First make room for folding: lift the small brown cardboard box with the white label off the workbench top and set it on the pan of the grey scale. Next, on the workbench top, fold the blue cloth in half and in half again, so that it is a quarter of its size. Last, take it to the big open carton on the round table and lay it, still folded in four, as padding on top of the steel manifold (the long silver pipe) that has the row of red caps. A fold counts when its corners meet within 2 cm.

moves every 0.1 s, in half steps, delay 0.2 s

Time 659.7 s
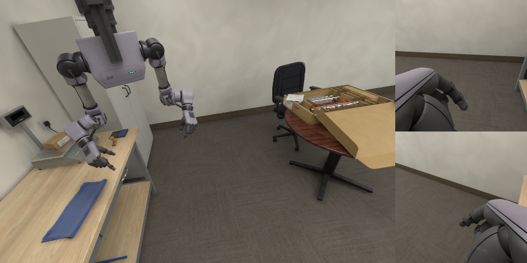C534 R370629399547586519529506404072t515488623i526605625m505544575r489540566l473538559e322610487 L458630439455586478448494585025t515481624i523426626m505456574r489460566l473462559e429610539

B475444427
B476447432
B479452438
B481457444
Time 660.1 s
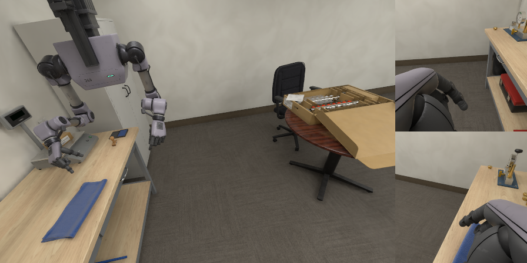C534 R321630404550586508507506400072t515488623i526605625m505544575r489540566l473538559e292610501 L415630424451586488467494594025t515481624i523426626m505456574r489460566l473462559e408610528

B483462451
B486466457
B489472464
B492479473
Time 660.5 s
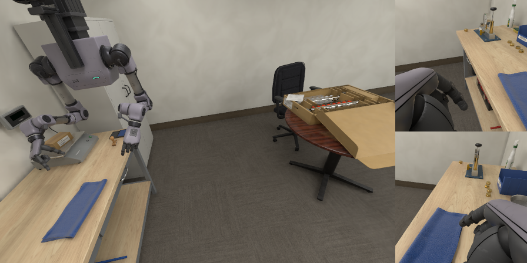C534 R287630414550586501492506401072t515488623i526605625m505544575r489540566l473538559e272610515 L383630419450586496482494598025t515481624i523426626m505456574r489460566l473462559e391610522

B494485481
B496490488
hold
hold
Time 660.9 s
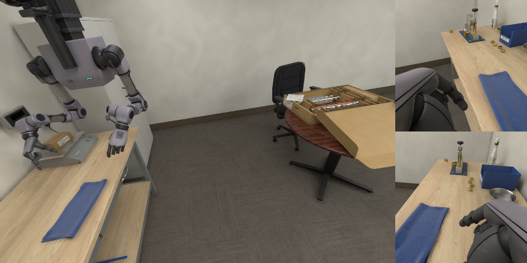C534 R271630421550586497484506401072t515488623i526605625m505544575r489540566l473538559e263610523 L368630418450586500490494599025t515481624i523426626m505456574r489460566l473462559e382610521

hold
hold
hold
R519524472500496497500t500502501i500497501 L480524475500504503500t500502500i500498500
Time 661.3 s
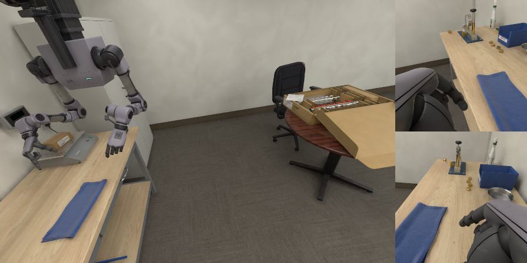C534 R271630421550586497484506401072t515488623i526605625m505544575r489540566l473538559e262610524 L367630418450586500490494599025t515481624i523426626m505456574r489460566l473462559e382610521

R540546445501490494500t500506501i499494501 L460546450502506506500t500503500i500497500
R550558425501488492500t500509501i499491501 L447558432501508509500
R548558429501488492500t500511501i499490500 L448558434500508507500i500499500
R550560433500488493500t500511501i499490500 L449560438500508507500
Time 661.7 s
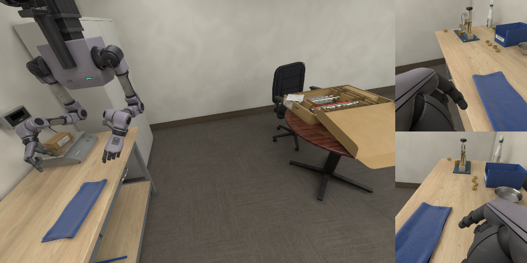C534 R275635414552585499488507401067t515490624i525600626m505544575r489540566l473538559e266611519 L361636412447585502493493600028t515483624i523424626m505456574r489460566l473462559e377611516

R548556432500488493500i499490500 L451556437500508507500
R548558432500488493500i499490500 L451556437500508507500
R546558431500490493500t500502498i499490500 L449558435500508507500
R549558431500490493500t500505499i500495500 L449560435502508506500
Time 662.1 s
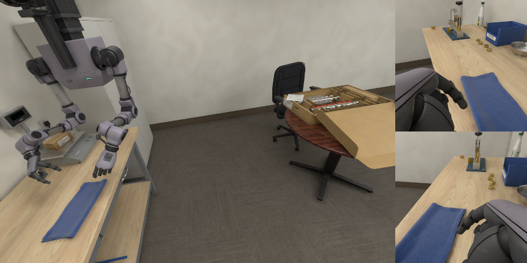C534 R286647400557582505498508400047t515504626i524587626m505544575r489540566l473538559e272612504 L351648399443582506500492600029t515484624i523423626m505456574r489460566l473462559e369612503

R549558431500488493500t500508500i500495500 L451558437502508506500
R546560433500488493500t500510500i500496500 L452558439500506507500
R541564437501490494500t500501500m500500499 L454564442500506507500
R533576453500494497500t500505500i499492499m500500498r500500498l500500499 L467576457501504504500
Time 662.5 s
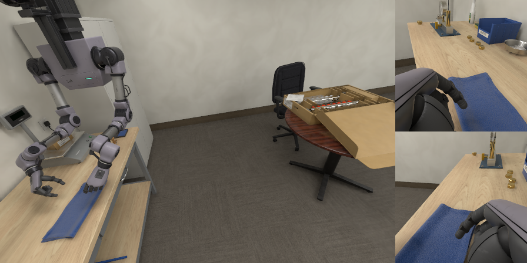C534 R296660386561579511507508401037t515509625i523579626m505544575r489540566l473538559e274609487 L340660386439579511507491599029t515484624i523424626m505456574r489460566l473462559e366610487

R521582471499496498500t500499500i500499500m500499500r500500499l500500501 L482580474500502503500
R508564490t500503500i500501500m500500501r500500501 L493564493
R498536497t500503500m500500501r500500501l500500501 L499536498
R496514501 L502512499
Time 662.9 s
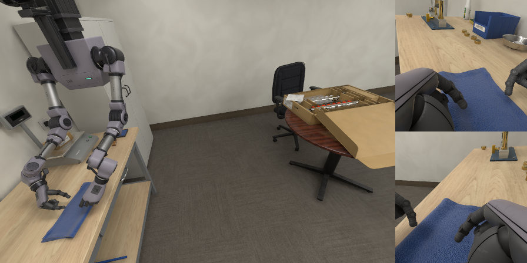C534 R302675377563576514512508401030t515513625i523574626m505543574r489540565l473538559e274603469 L334675378437576513510491599029t515484624i523424626m505456574r489460566l473462559e365606472

hold
hold
hold
hold
hold
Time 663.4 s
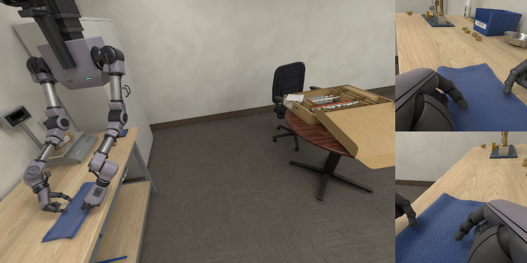C534 R302677377562577514512508401029t515516625i523576626m505544574r489540566l473538560e273602466 L334677378437576513510492599029t515484624i523424626m505456574r489460566l473462559e366604469

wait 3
R500502500 L502504499
R502506499 L502508499
R502510499502500499500 L502510499
R502512499 L500512500
R500512500 L500512500500502500500
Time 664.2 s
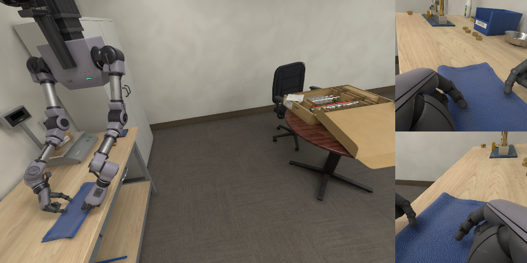C534 R302678377563577514512508401029t515516625i523576626m505544574r489540566l473538560e273602466 L334678378437576513510492599029t515484624i523424626m505456574r489460566l473462559e366604469

R500512500 L502512499
R500510500 L503510500
R499510498 L501510502
R500510500 L500510500
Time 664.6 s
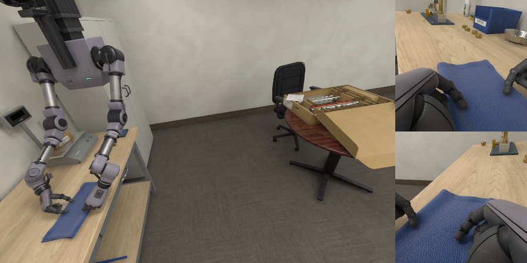C534 R302681377563576514512509401029t515516625i523576626m505544574r489540566l473538560e272600463 L334681378437577513511492599029t515484624i523424626m505456574r489460566l473462559e367603467

R500510500 L500510500
R500510500 L500510500
R501500502i500501500 L501500502t500499500
Ri500502500
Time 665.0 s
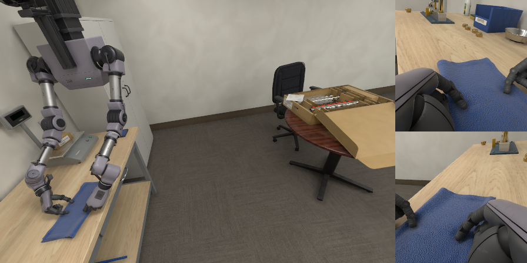C534 R302682377563576514512508401029t516516625i523575625m505544574r489540566l473538560e272599461 L334682378437576513510492599029t515484624i523424625m505456574r489460566l473462559e367603465

Rt498502499 Li500498500
Ri500501500 Lt499499500
L498500501
hold
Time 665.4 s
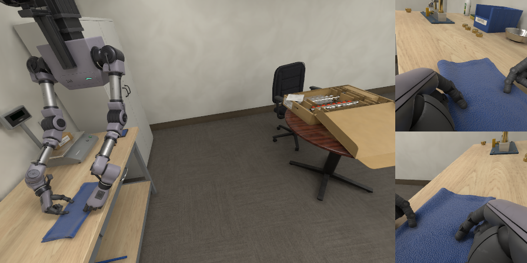C534 R302682377563576514512509401028t515516624i523576625m505544574r489540566l473538560e272599461 L334682378437576513511492599029t516484624i523424625m505456574r489460566l473462559e367603465

Rt499502500i500499500 Lt499498500i500501500
R501502502t500504500i500496500 L498504501t500495500i500504500
R504504502 L496504501
R504506502t500504500i500496500 L496504501t500495500i500504500
Rt500504500i500496500 L497506502t499496500i499504500
R502506503i499496500 Lt499496500i500504500
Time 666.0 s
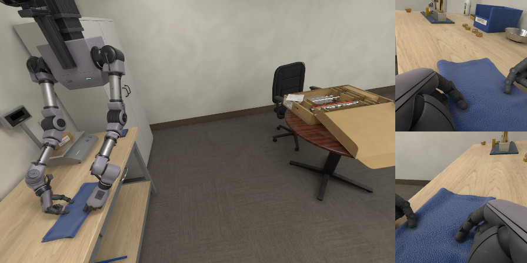C534 R302682377563576514512509401025t515519624i523574625m505544574r489540566l473538560e272599461 L334682378437576513510492599025t516481625i523426625m505456574r489460566l473462559e367603465

R503506505t499504500i500496500 L498506504t499495500i500504500
Rt499504500i500496500 Lt499494500i500505500
Ri500496500 L497508507
R503508508t499504500i500495500 Lt499494499i500505500
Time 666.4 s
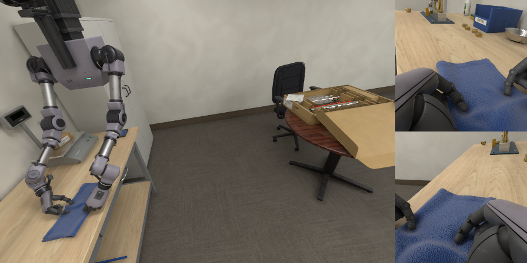C534 R303682376563576514512508401022t516520624i523571625m505544574r489540566l473538560e272599461 L334682378437576513510492599021t516478625i523429625m505456574r489460566l473462559e367602465

Rt499504500i500495500 L499508506t499493499i500505500
Rt499505500i500495500 Li499505500
Ri499494500 L499508506i499506500
R503508508t498505500i499494500 Lt498495500i499506500
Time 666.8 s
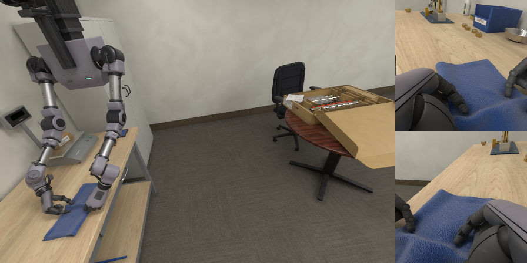C534 R303682376563576514512508401018t517523625i522567626m505544574r489540566l473538560e272599461 L333682378437576513510492599015t517474625i522433626m505456574r489460566l473462559e367602465

Rt498506500i499494500 Li499507500
Rt498506500i499493500 Lt498495500i499507500
Rt498504499i499493499 Lt498493499i499508499
Rt498502499i499492499 L499510508t498498499i499508499
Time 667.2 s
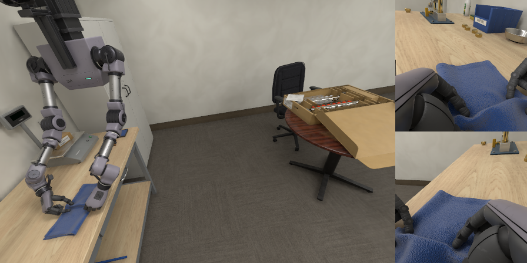C534 R303682376563576514512508401013t517525625i522562626m505544574r489540566l473538560e272599461 L333682377437576513510492599009t517471625i522439626m505456574r489460566l473462559e367602465

Ri499492499 Li499508499
Li499507499
Ri499493499 L500508507i499508498
Ri499493498 Lt498496499i499505498
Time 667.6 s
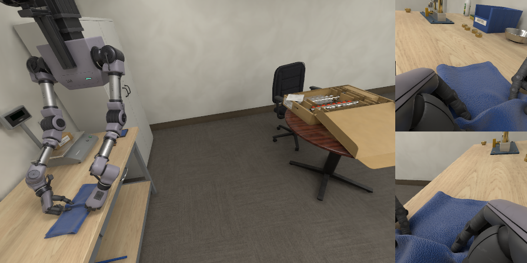C534 R303682376563576514512508401008t517526625i521555626m505544574r489540566l473538560e272599461 L333682377437576513510492599005t517471625i521445627m505456574r489460566l473462559e367602465

R501510509t498505499i499495498l500500499 L500510510t498491498i499509497m500501499r500500498l500500499
Rt499510498i500492497m500500498r500500498l500500498 Lt499486497i499512495m500500497r500500497l500500497
Rt499515496i499489495m500500497r500500497l500500497 Lt499485496i499513495
R501510509t499517496i499488495m500500497r500500497 L499510508t499485496m500500497r500500497
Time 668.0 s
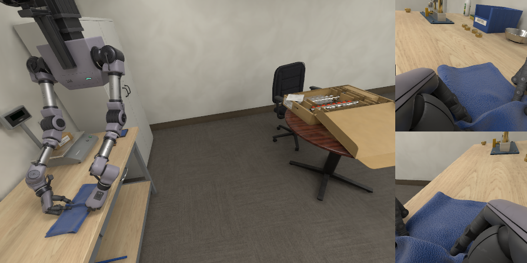C534 R303682376563576514512508401006t517526625i521549625m505544574r489540566l473538560e272599460 L333682377437576513510492599003t517471625i521450626m505456574r489460566l473462559e366602465

Rm500500497r500500497l500500498 Lm500500497r500500497l500500498
Rm500500497r500500497l500500498 Li499513494m500500497l500500498
Rt499517496m500500497r500500497l500500498 Lt499485496m500500497r500500497l500500498
Rm500500497r500500497l500500498 Lm500500497l500499498
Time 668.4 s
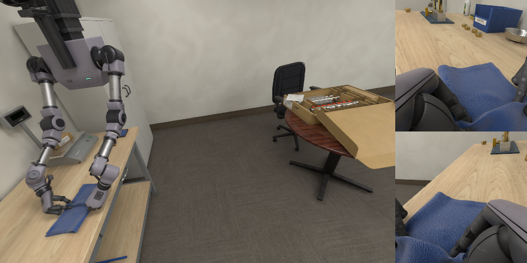C534 R303682376563576514512509401004t517526625i520546624m505544571r489540563l473538557e272598460 L333682377437576513510492599001t517470625i521450625m505456570r489460562l473462556e366602464

Rm500500497r500501497l500500498 Lm500500497r500499497l500499498
Rm500500497l500501498 Lm500500497l500499498
R503506508m500500497r500501498l500501498 L500506507499500498500m500500497r500499498l500499498
R503480508494500499500m500500497r500501498l500501498 L499480508494500499500m500499498r500499498
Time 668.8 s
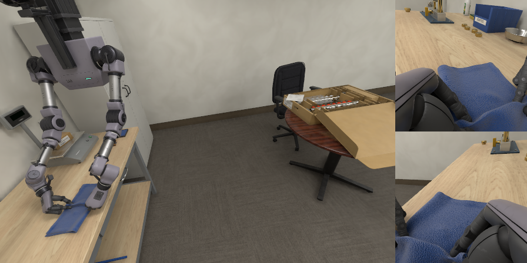C534 R303682376563576514512509401004t517527625i520547624m505544567r489540559l473538554e272598460 L333682377437576513510491599001t517469625i521450625m505456566r489460559l473462553e366602464

R503448508488500501500i499489495m500501498 L499448508490500500500l500499499
R502426506486500500500r500501499l500501499 L499424506486500500500r500499499l500499499
R502416499486500500500t501516496m500501499r500501499l500501499 L499414496486500500500r500498499
R501418487484502499500l500501499 L497418485486500500500
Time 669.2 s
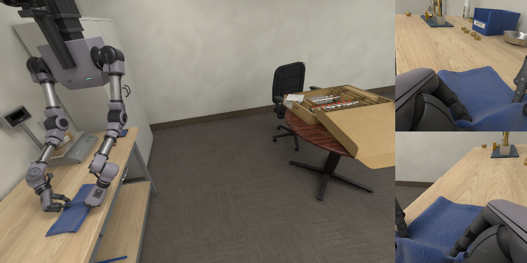C534 R304678377563577512512506401002t515528625i520547624m505544563r488542556l473539552e274602466 L333678379437577511510494599001t515468625i521450625m505455563r488458556l472461551e365605470

R501422477484502499500 L496422473483502500500
R501430463484502499500 L497432458483502500500
R500440448483502500500i499487494 L497442443484504502500
R499448437482504498500 L498448431484504502500
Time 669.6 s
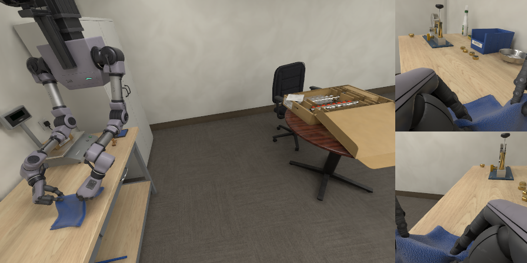C534 R304662375563578503511495401002t515530624i520548625m505545563r488543555l472540551e277606475 L332661376438578502511505599000t515468624i521450625m505455563r488457555l472460551e363607477

R499458432483504497500 L501458428483504500500
R498460431484504499500 L500462427483504500500
R498460431483504500500 L500462427483504500500
R499462432483504500500 L500462427484504499500
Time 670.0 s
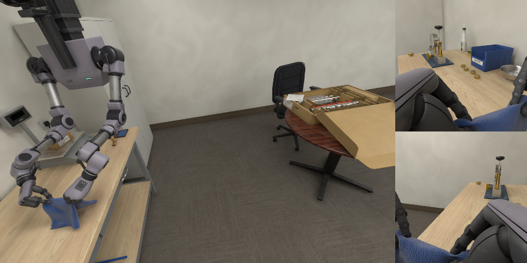C534 R304651363563577493508484402002t515530624i521548625m505545562r488543555l472540551e276603469 L332651363437578495513517598000t515468624i521450625m505455563r488457555l472460551e364604468

R498466435484504499500 L499464432484504499500i499513495
R498476455490504500500 L498474452
R499488481
Lt502486496i499513494
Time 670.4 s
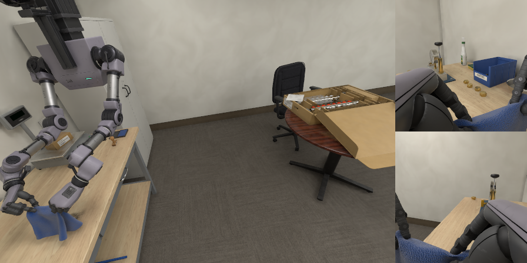C534 R303643348563576482506473404001t515530624i521549625m505545562r488543555l472540551e275597459 L332643348437577489516527595000t514468624i521451625m505455563r488457555l472460551e366597455

R501502502 Lt502485496
L500500497
hold
hold
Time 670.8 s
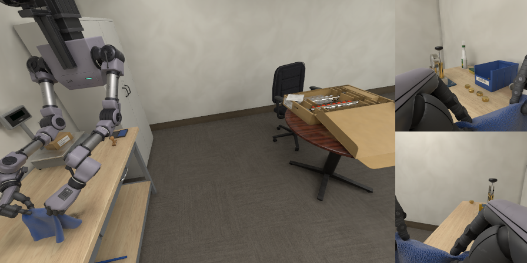C534 R303641346563575480505471404001t515530624i521549625m505545562r488543555l472540551e275596457 L332642345437577488517529594000t514468625i521451625m505455563r488457555l472460551e366595453

L500500500499500498500
hold
hold
hold
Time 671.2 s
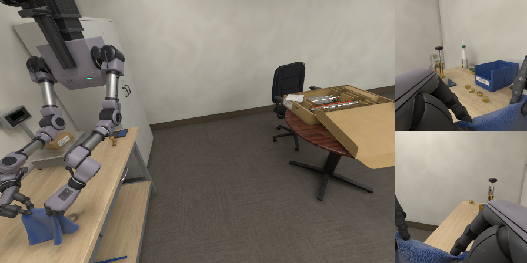C534 R303641346563575480505471404001t515530624i521549625m505545562r488543555l472540551e275596457 L332642345438577487517529594000t514467625i521451625m505455563r488457555l472460551e366595452

hold
hold
hold
hold
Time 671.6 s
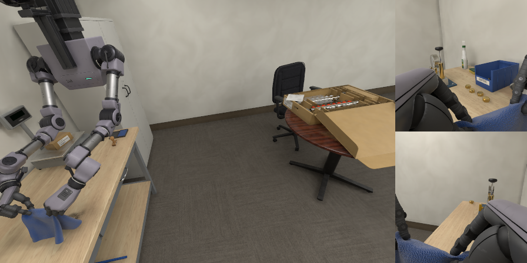C534 R303641346563575480505471404001t515530624i521549625m505545562r488543555l472540551e275596457 L332642345438577487517529594000t514467625i521451625m505455563r488457555l472460551e366595453

hold
hold
hold
hold
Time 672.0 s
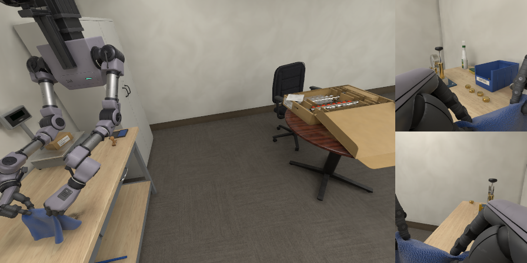C534 R303641346563575480505471404001t515530624i521549625m505545562r488543555l472540551e275596457 L332642345438577487517529594000t514467625i521451625m505455563r488457555l472460551e366595453

hold
hold
hold
hold
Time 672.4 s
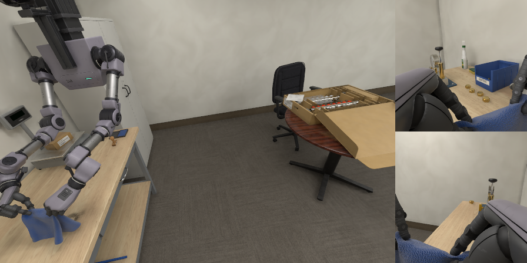C534 R303641346563575480505471404001t515530624i521549625m505545562r488543555l472540551e275596457 L332642345438577487517529594000t514467625i521451625m505455563r488457555l472460551e366595453

hold
hold
hold
hold
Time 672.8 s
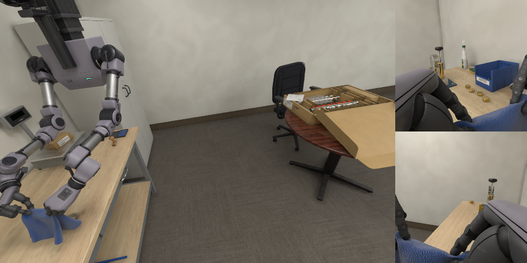C534 R303641346563575480505471404001t515530624i521549625m505545562r488543555l472540551e275596457 L332642345438577487517529594000t514467625i521451625m505455563r488457555l472460551e366595453

hold
hold
hold
hold
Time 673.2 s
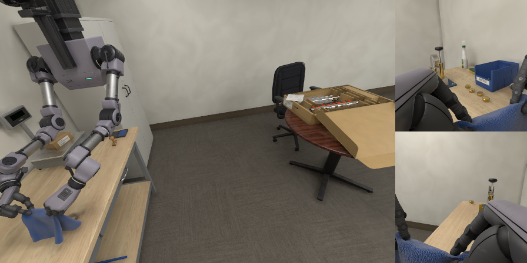C534 R303641346563575480505471404001t515530624i521549625m505545562r488543555l472540551e275596457 L332642345438577487517529594000t514467625i521451625m505455563r488457555l472460551e366595453

hold
hold
hold
hold
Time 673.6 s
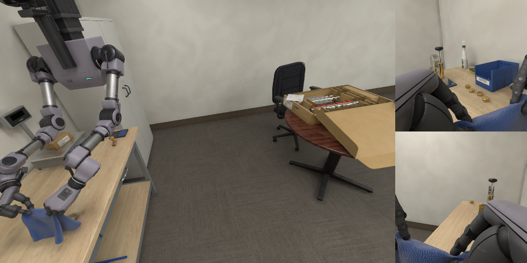C534 R303641346563575480505471404001t515530624i521549625m505545562r488543555l472540551e275596457 L332642345438577487517529594000t514467625i521451625m505455563r488457555l472460551e366595453

hold
hold
hold
hold
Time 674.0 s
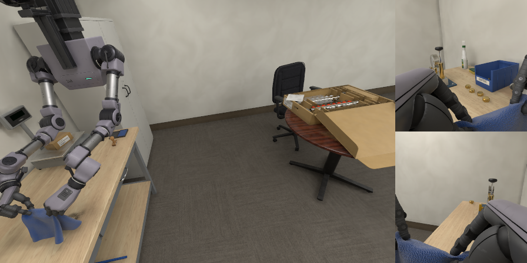C534 R303641346563575480505471404001t515530624i521549625m505545562r488543555l472540551e275596457 L332642345438577487517529594000t514467625i521451625m505455563r488457555l472460551e366595453

R500518527496498501500 L501518529496500501500
R500534556493498500500 L502534558494502502500
R500542580 L502542582496502501500
R501530578 L501530578
